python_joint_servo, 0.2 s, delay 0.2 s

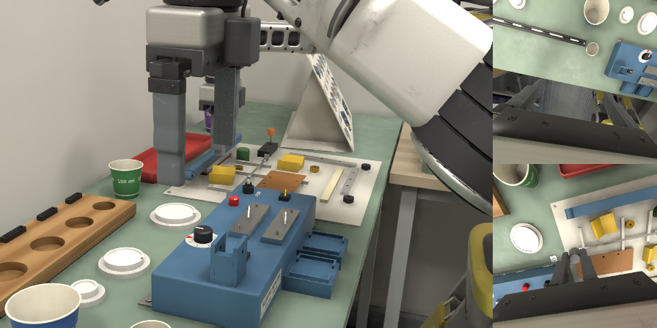R joints 84 39 -83 88 -95 92 49, 500 -190 935, 1 0 -100, 0 -100 0, 20. L joints 158 85 -126 116 -71 116 -147, 302 393 1112, 0 0 -100, 0 -100 0, 110. Torso joints 404. Base. Camera 122 837 1261, 28 -90 -32, -95 -31 4
right.servo_j([1.461, 0.677, -1.455, 1.530, -1.660, 1.608, 0.850])
right.gripper.move(0.020)
left.servo_j([2.752, 1.489, -2.208, 2.018, -1.241, 2.017, -2.565])
left.gripper.move(0.110)
torso.move(0.404)
base.move(0.000, 0.000, 0.000)

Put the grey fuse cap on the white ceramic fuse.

right.servo_j([1.504, 0.633, -1.460, 1.717, -1.611, 1.654, 1.084])
right.gripper.move(0.000)
left.servo_j([2.750, 1.491, -2.210, 2.020, -1.245, 2.014, -2.566])
torso.move(0.406)
